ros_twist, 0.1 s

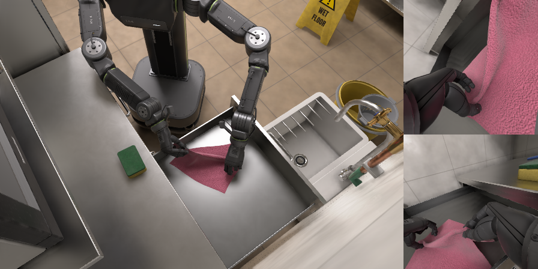R 626 276 90, 1 80 -60, 100 -2 0, 0, tips 13 32 106, 19 41 105, 7 42 107, -8 36 47, -18 35 43. L 620 453 13, 6 13 -99, -98 20 -3, 34, tips 12 -16 104, 20 -63 106, 5 -62 105, -8 -33 55, -18 -33 50. Camera 1042 416 1141, -42 -8 -90, -18 98 0

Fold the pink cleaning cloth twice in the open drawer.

right_twist: {linear: {x: 0.000, y: 0.000, z: 0.000}, angular: {x: 0.00, y: 0.00, z: 0.00}}
right_gripper: {position: 0.000}
right_thumb: {thumb_x: 0.000, thumb_y: 0.000, thumb_z: 0.000}
right_index: {index_x: 0.000, index_y: 0.000, index_z: 0.000}
right_middle: {middle_x: 0.000, middle_y: 0.000, middle_z: 0.000}
right_ring: {ring_x: 0.000, ring_y: 0.000, ring_z: 0.000}
right_little: {little_x: 0.000, little_y: 0.000, little_z: 0.000}
left_twist: {linear: {x: 0.000, y: 0.000, z: 0.000}, angular: {x: 0.00, y: 0.00, z: 0.00}}
left_gripper: {position: 0.026}
left_thumb: {thumb_x: -0.001, thumb_y: -0.010, thumb_z: 0.000}
left_index: {index_x: 0.000, index_y: 0.015, index_z: 0.000}
left_middle: {middle_x: 0.000, middle_y: 0.014, middle_z: 0.000}
left_ring: {ring_x: 0.000, ring_y: 0.000, ring_z: 0.000}
left_little: {little_x: 0.000, little_y: 0.000, little_z: 0.000}
